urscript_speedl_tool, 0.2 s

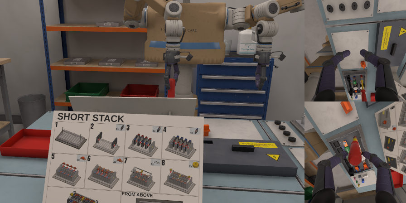R 86 314 1160, -1 100 0, -48 -1 -88, 39, tips 0 -28 146, 0 28 147. L 461 312 1153, 0 100 0, -13 0 -99, 24, tips 0 20 146, 0 -20 146. Base. Camera 537, 0 32 95, 100 -1 0

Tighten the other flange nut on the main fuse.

speedl(in_tool([0.002, -0.003, -0.004, 0.04, 0.00, -0.23]), a=5) # right
rq_move(176) # right
set_thumb([0.000, 0.000, 0.000]) # right
set_index([0.000, 0.000, 0.000]) # right
speedl(in_tool([0.000, 0.000, 0.000, 0.00, 0.00, 0.00]), a=5) # left
rq_move(206) # left
set_thumb([0.000, 0.000, 0.000]) # left
set_index([0.000, 0.000, 0.000]) # left
set_base([0.000, 0.000, 0.00])
